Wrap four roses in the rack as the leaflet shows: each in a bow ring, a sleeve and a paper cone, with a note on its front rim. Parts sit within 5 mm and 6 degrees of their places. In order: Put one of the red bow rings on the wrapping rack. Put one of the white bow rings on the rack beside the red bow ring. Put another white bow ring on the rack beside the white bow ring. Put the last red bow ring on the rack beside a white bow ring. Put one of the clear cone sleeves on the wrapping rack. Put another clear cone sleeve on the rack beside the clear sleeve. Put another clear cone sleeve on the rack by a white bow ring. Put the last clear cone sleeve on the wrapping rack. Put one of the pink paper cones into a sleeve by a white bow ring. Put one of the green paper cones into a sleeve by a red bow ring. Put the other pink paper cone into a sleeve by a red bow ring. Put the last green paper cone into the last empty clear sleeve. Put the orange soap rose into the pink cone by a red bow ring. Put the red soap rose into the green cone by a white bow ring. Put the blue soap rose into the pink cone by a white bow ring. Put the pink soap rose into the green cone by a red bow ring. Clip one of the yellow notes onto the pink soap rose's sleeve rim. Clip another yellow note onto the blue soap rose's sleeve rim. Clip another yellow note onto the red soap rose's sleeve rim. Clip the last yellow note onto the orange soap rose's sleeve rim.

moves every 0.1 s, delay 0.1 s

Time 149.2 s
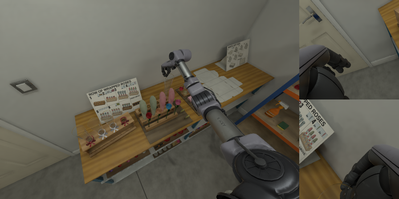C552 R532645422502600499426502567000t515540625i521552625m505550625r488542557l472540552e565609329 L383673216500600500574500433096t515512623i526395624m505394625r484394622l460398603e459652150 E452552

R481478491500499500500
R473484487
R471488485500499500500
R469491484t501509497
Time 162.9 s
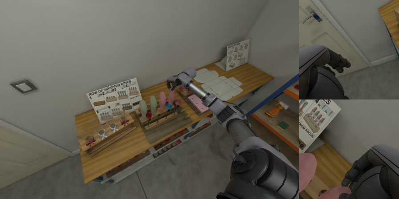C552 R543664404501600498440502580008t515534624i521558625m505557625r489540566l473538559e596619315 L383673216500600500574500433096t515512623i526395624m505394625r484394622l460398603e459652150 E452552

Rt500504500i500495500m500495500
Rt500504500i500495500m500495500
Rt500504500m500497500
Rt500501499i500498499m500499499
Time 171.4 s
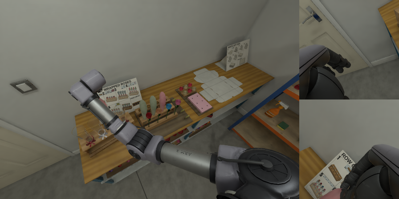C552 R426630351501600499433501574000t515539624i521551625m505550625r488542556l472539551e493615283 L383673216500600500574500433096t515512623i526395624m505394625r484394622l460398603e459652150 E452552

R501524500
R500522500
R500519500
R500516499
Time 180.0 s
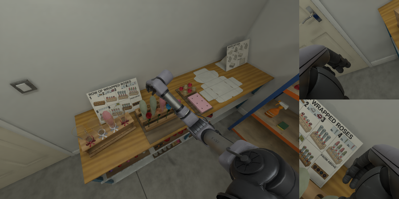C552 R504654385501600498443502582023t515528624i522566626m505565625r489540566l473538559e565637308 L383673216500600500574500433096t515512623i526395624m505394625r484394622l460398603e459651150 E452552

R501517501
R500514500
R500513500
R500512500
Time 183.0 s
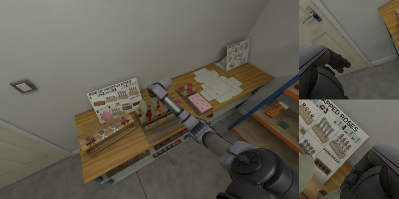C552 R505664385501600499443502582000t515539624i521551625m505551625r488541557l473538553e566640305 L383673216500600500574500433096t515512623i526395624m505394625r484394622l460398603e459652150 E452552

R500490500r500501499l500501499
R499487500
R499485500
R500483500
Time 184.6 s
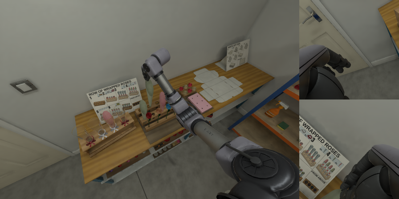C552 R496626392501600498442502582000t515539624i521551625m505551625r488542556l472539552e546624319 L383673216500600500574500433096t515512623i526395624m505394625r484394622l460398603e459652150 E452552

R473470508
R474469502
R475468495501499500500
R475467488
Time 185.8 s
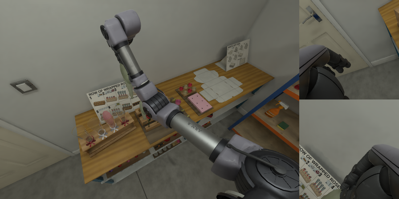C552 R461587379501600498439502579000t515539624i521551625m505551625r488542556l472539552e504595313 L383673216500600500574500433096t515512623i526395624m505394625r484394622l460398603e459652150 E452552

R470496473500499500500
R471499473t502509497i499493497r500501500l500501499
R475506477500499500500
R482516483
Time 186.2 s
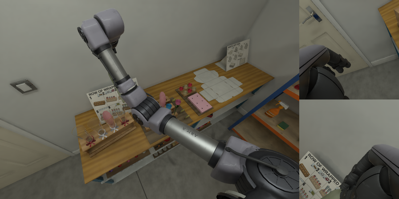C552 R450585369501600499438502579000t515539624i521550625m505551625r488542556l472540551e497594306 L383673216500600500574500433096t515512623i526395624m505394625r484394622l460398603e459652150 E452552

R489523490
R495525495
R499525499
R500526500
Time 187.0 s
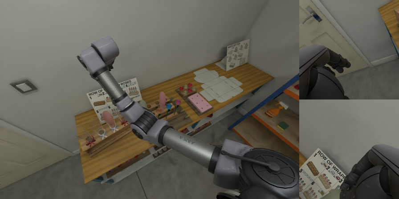C552 R444604364501600498438502578000t516539624i521550625m505551625r488543556l472540551e497607298 L383673216500600500574500433096t515512623i526395624m505394625r484394622l460398603e459652150 E452552

R499507501
R500503500
hold
hold
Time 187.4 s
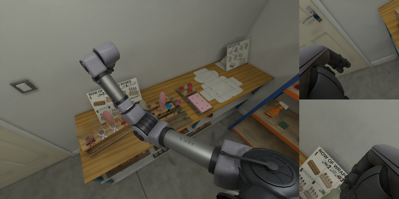C552 R444607364501600499438502578000t516539624i521550625m505551625r488543556l472540551e498609298 L383673216500600500574500433096t515512623i526395624m505394625r484394622l460398603e459652150 E452552

R500503500
R500507500
R501511500
R501513499501501501500
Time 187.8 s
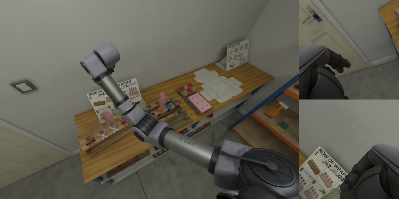C552 R444609364501600498438502578000t516539624i521550625m505551625r488543556l472540551e498610297 L383673216500600500574500433096t515512623i526395624m505394625r484394622l460398603e459652150 E452552

R501516500
R500521500
R500524500
R500526499
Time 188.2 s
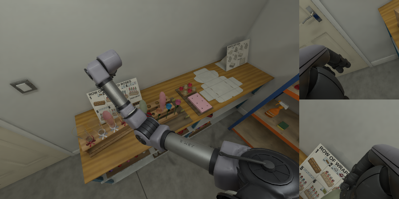C552 R444617364500600499438501579000t516539624i521550625m505551625r488543556l472540551e501616295 L383673216500600500574500433096t515512623i526395624m505394625r484394622l460398603e459652150 E452552

R500527499
R500528500
R501528500501500500500
R501528500
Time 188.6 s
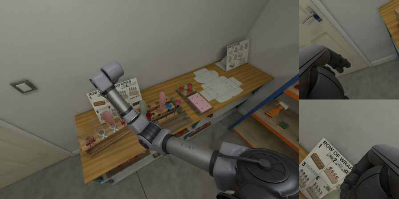C552 R444629364500600499438501579000t516539624i521550625m505551625r488543556l472540551e504622292 L383673216500600500574500433096t515512623i526395624m505394625r484394622l460398603e459652150 E452552

R500528500
R500527500
R500524500
R500522500
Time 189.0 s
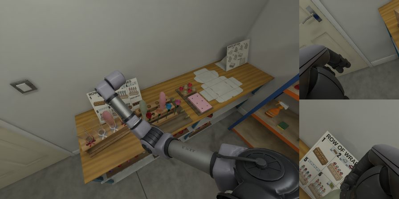C552 R445639364501600500438500579000t516539624i521550625m505551625r488543556l472540551e506626290 L383673216500600500574500433096t515512623i526395624m505394625r484394622l460398603e459652150 E452552

R500519500
R500515500
R500511500
R500508501
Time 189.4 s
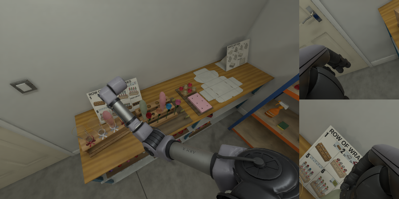C552 R445648364501600500438500579000t516539624i521550625m505551625r488543556l472540551e508630288 L383673216500600500574500433096t515512623i526395624m505394625r484394622l460398603e459652150 E452552

R500504501
R500501500
hold
hold
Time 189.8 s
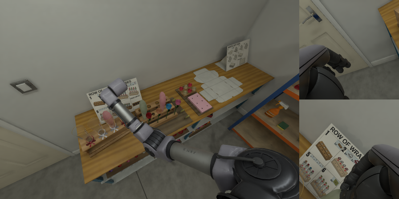C552 R445650364500600500438500579000t516539624i521550625m505551625r488543556l472540551e509630288 L383673216500600500574500433096t515512623i526395624m505394625r484394622l460398603e459652150 E452552

R500501500
R500503500
R500505500
R500505500
R500505500t500509497m500497499
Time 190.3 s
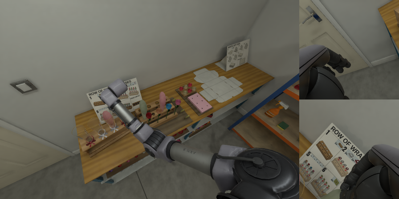C552 R445651364500600500438500579000t516539624i521550625m505551625r488543556l472540551e509630288 L383673216500600500574500433096t515512623i526395624m505394625r484394622l460398603e459652150 E452552

R500506500
R500506500
R501506500
R501505500
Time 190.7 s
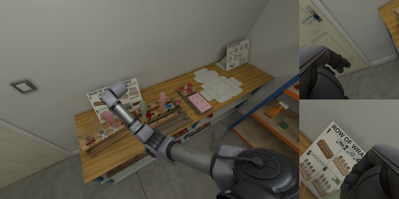C552 R445653364501600500438500579000t515539624i521550625m505551625r488543556l472540551e509631288 L383673216500600500574500433096t515512623i526395624m505394625r484394622l460398603e459652150 E452552

R500505500
R500505500
R500506500
R500506500
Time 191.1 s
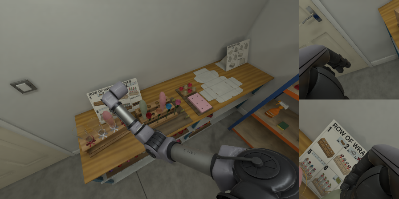C552 R445656364500600500438500579000t515539624i521550625m505551625r488543556l472540551e510632287 L383673216500600500574500433096t515512623i526395624m505394625r484394622l460398603e459652150 E452552

R500505500
R500505500
R500505500
R500506500
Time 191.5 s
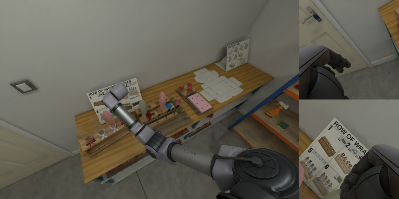C552 R445658364500600500438500579000t515539624i521550625m505551625r488543556l472540551e510632287 L383673216500600500574500433096t515512623i526395624m505394625r484394622l460398603e459652150 E452552

R500505500
R500505500
R500506500
R500506500
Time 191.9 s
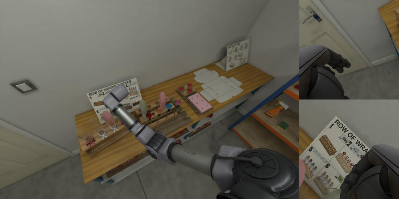C552 R445660364500600500438500579000t515539624i521550625m505551625r488543556l472540551e511633287 L383673216500600500574500433096t515512623i526395624m505394625r484394622l460398603e459652150 E452552

R500505500
R500500500
hold
R501500499
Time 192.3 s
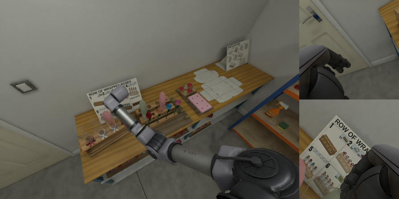C552 R445661364500600500438500579000t515539624i521550625m505551625r488543556l472540551e511633286 L383673216500600500574500433096t515512623i526395624m505394625r484394622l460398603e459652150 E452552

hold
hold
Rt502509497m500496498
Rt501506499i500496499m500497499
Rt500501500i500499500m500499500
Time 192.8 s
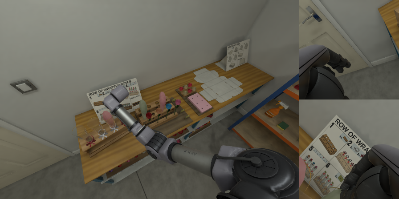C552 R445661364500600500438500579000t515539624i521550625m505551625r488543556l472540551e511633286 L383673216500600500574500433096t515512623i526395624m505394625r484394622l460398603e459652150 E452552

R500500500t499500500i500500499m500501500
Rt500500499i500501500
Rt500499500i500501500m500501500
Rt500499500i500501500m500502500
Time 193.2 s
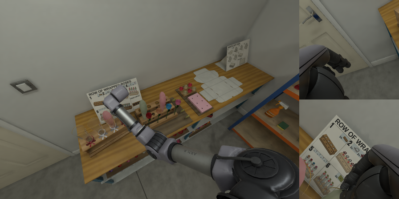C552 R445661364500600500438500579000t515537624i521551625m505552625r488543556l472540551e511633286 L383673216500600500574500433096t515512623i526395624m505394625r484394622l460398603e459652150 E452552

Rt500496500i500504500m500504500
Rt500493500i501511501m500509500r500498504l500499503
Rt500490500i501513500m500512500r500499505l501498505
Rt500493500r500499505l501498506
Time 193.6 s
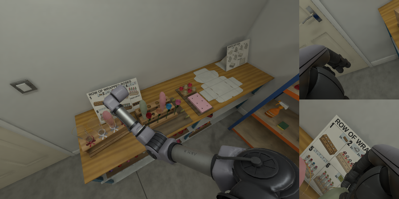C552 R445661364500600500438500579012t515532624i522559626m505559625r488542558l472540552e511633287 L383673216500600500574500433096t515512623i526395624m505394625r484394622l460398603e459652150 E452552

Rt500497500r500499505l500499505
Rt500501500r500499504
Rt500501500r500499503l500500502
hold
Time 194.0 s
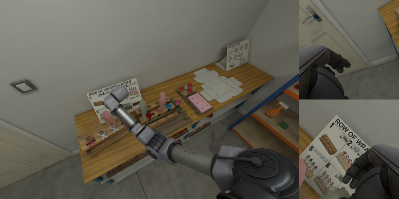C552 R445661364500600500438500579024t515527624i522566625m505566625r489541564l473538558e511633287 L383673216500600500574500433096t515512623i526395624m505394625r484394622l460398603e459652150 E452552

R500498500r500500501
R500494500r500500501
R500489500
R500485500
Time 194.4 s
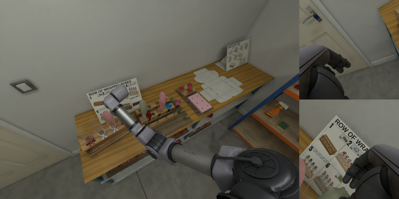C552 R445659364500600500438500579023t515528624i522566625m505566625r489540566l473538559e511633287 L383673216500600500574500433096t515512623i526395624m505394625r484394622l460398603e459652150 E452552

R502482501
R507480503
R515482506
R526490511499501500500
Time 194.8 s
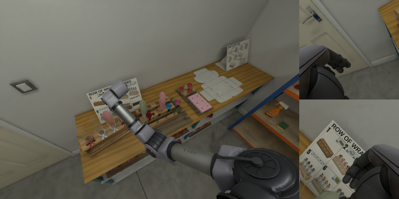C552 R446653365500600500438500579023t515528624i522566625m505566625r489540566l473538559e510632288 L383673216500600500574500433096t515512623i526395624m505394625r484394622l460398603e459652150 E452552

R536497515
R542500517
R544501517499501500500
R544501517
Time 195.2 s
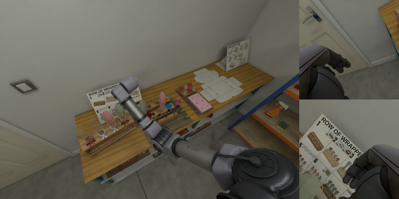C552 R460650370500600500439500579023t515528624i522566625m505566625r489540566l473538559e520635294 L383673216500600500574500433096t515512623i526395624m505394625r484394622l460398603e459652150 E452552

R546500517
R545500517500501500500
R546500518
R545499517499501500500
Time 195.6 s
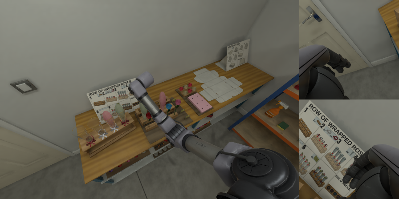C552 R480650378500600499440501580023t515528624i522566625m505566625r489540566l473538559e537638301 L383673216500600500574500433096t515512623i526395624m505394625r484394622l460398603e459652150 E452552

R546499517
R545500517499501500500
R545500518
R544500517500501500500
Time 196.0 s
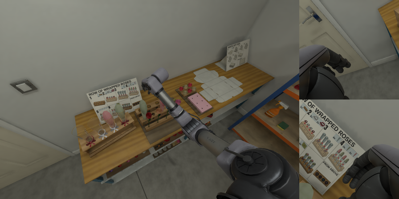C552 R499650385500600498441502581023t515528624i522566625m505566625r489540566l473538559e559636309 L383673216500600500574500433096t515512623i526395624m505394625r484394622l460398603e459651150 E452552

R544501516500501500500
R539503514
R534507513499501500500
R523514509
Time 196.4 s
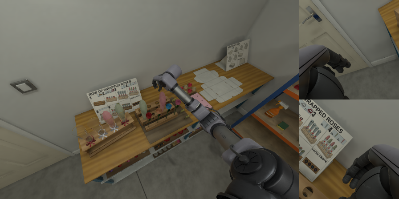C552 R517651392500600498442502581023t515528624i522566625m505566625r489540566l473538559e580629314 L383673216500600500574500433096t515512623i526395624m505394625r484394622l460398603e459651150 E452552

R512518505
R505519502
R502516501
R500515500
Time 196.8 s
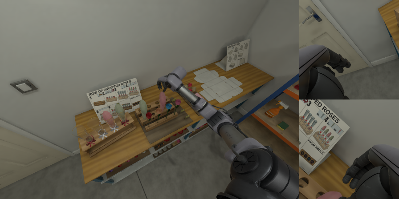C552 R524657395500600497443503582023t515528624i522566625m505566625r489540566l473538559e586627313 L383673216500600500574500433096t515512623i526395624m505394625r484394622l460398603e459652150 E452552

R500514500
R500513500
R500510500
hold
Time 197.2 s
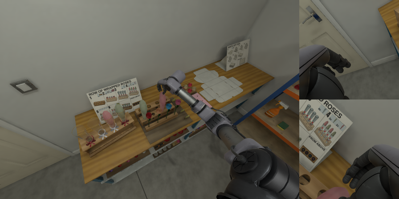C552 R524664395500600497443503582023t515528624i522566625m505566625r489540566l473538559e585630311 L383673216500600500574500433096t515512623i526395624m505394625r484394622l460398603e459652150 E452552

R500502500
R500500500
hold
Rt500503500i500498500m500497500
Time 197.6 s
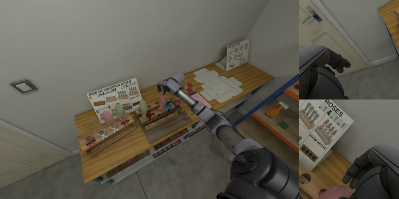C552 R524665395500600497443502582023t515528624i522566625m505566625r489540566l473538559e585630311 L383673216500600500574500433096t515512623i526395624m505394625r484394622l460398603e459652150 E452552

R499499500t500505500i500495500m500495500
R498498501t500505500m500495500
Rt500505500i500495500m500494500
R500500500t500505500i500495500m500495500
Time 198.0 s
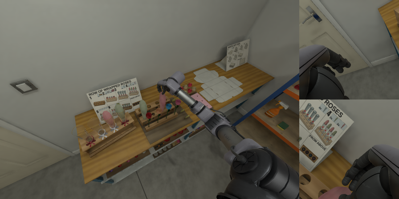C552 R524664395500600497443502582013t515533624i522561625m505561626r489540566l473538559e584630311 L383673216500600500574500433096t515512623i526395624m505394625r484394622l460398603e459652150 E452552

Rt500505500i500495500m500494500
Rt500505500i499495500m500494500
Rt500505500i499495500m500494500
Rt500505500i499495500
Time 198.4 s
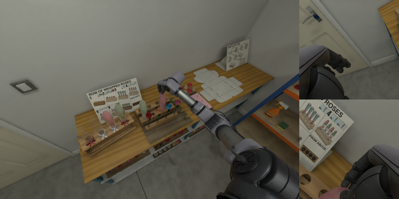C552 R524664395500600497443502582000t515539625i521555626m505553626r489540566l473538559e584630311 L383673216500600500574500433096t515512623i526395624m505394625r484394622l460398603e459652150 E452552

Rt500503499i500498499m500498499
Rt501507497i500497498m500497497r500500498l500500499
Rt501510496i500496498m500496497r500500497l500500497
Rr500500497
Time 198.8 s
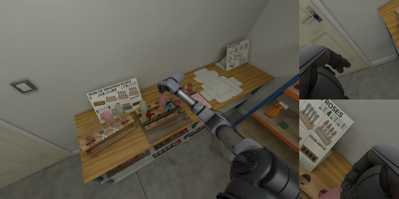C552 R524664395500600497443502582000t515540624i521554625m505552625r489540565l473538559e584630311 L383673216500600500574500433096t515512623i526395624m505394625r484394622l460398603e459652150 E452552

Ri500495498m500495498r500500497l500500498
Rt501509497r500500497l500500498
Rr500500497l500500498
hold
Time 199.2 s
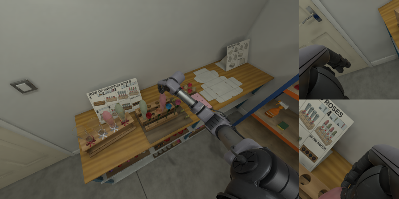C552 R524664395500600497443502582000t515541624i521553625m505551625r489540561l473538555e584630311 L383673216500600500574500433096t515512623i526395624m505394625r484394622l460398603e459652150 E452552

Rr500501497l500501498
hold
hold
R500496500r500501498l500501498
R500492500
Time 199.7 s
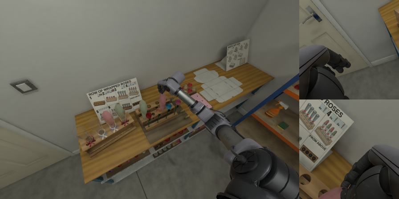C552 R524664395500600497443502582000t515541624i521553625m505551625r488541558l473539553e584630311 L383673216500600500574500433096t515512623i526395624m505394625r484394622l460398603e459652150 E452552

R500489501
R500487501
R500485500
R500482500
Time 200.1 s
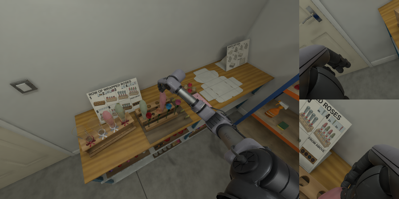C552 R524660395500600497443502582000t515541624i521553625m505551625r488542556l472540551e585629312 L383673216500600500574500433096t515512623i526395624m505394625r484394622l460398603e459652150 E452552

R500478500
R500474501
R500472500
R500469500
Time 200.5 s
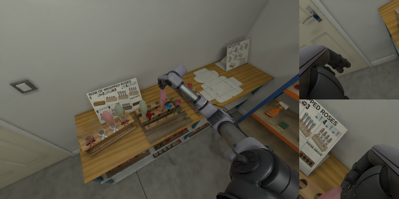C552 R524649395500600497443502582000t515541624i521553625m505551625r488542556l472540551e587624316 L383673216500600500574500433096t515512623i526395624m505394625r484394622l460398603e459652150 E452552

R498468501
R495467502
R489468504500499500500
R483469505
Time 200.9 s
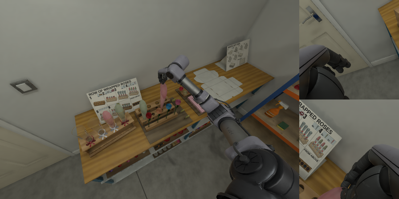C552 R523636395500600497443502582000t515541624i521553625m505551625r488542556l472540551e583620320 L383673216500600500574500433096t515512623i526395624m505394625r484394622l460398603e459652150 E452552

R479470505500499500500
R478470506500499500500
R478470507500498499500
R477471506
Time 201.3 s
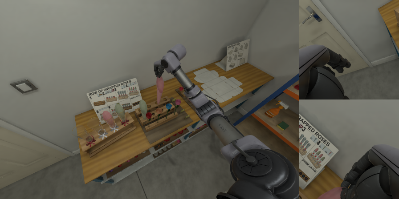C552 R515624398500600497441502581000t515541624i521553625m505551625r488542556l472540551e570619324 L383673216500600500574500433096t515512623i526395624m505394625r484394622l460398603e459652150 E452552

R475471504500499500500
R473471501500499500500
R472471497500498500500
R470472493
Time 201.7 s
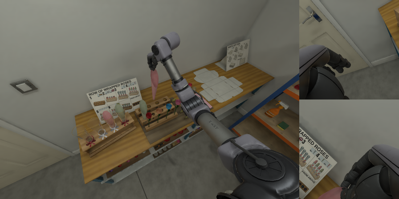C552 R505612399500600497440502580000t515541624i521553625m505551625r488542556l472540551e550613327 L383673216500600500574500433096t515512623i526395624m505394625r484394622l460398603e459652150 E452552

R470474489501499500500
R469476485501498499500
R469477483500498499500
R468477483500498500500
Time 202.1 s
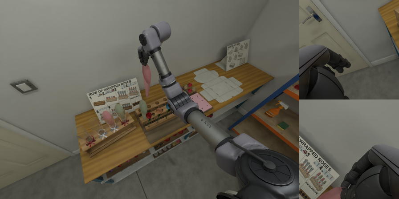C552 R492600395501600498438502578000t515541624i521553625m505551625r488542556l472540551e534607326 L383673216500600500574500433096t515512623i526395624m505394625r484394622l460398603e459652150 E452552

R469478483
R468478483500499500500
R467482483500498500500
R466485482500498500500
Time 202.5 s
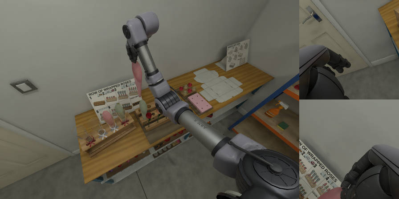C552 R478591387501600498436502577000t515541624i521553625m505551625r488542556l472540551e519600322 L383673216500600500574500433096t515512623i526395624m505394625r484394622l460398603e459652150 E452552

R465489480
R465491480500499500500
R466495480
R466497480500499500500
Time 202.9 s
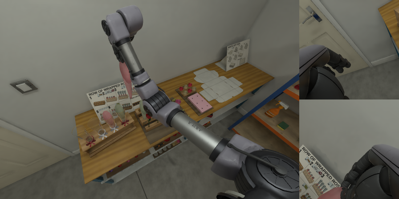C552 R463585379501600498434502576000t515541624i521553625m505551625r488542556l472540551e507594315 L383673216500600500574500433096t515512623i526395624m505394625r484394622l460398603e459652150 E452552

R465500480500499500500
R466500480500499500500
R466500479
R467501480500499500500
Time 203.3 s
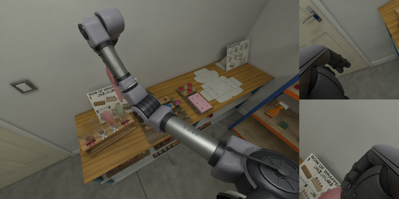C552 R448585370501600498433502575000t515541624i521553625m505551625r488542556l472540551e498591307 L383673216500600500574500433096t515512623i526395624m505394625r484394622l460398603e459652150 E452552

R468501480
R471500482500499500500
R475500485500499501500
R478500487
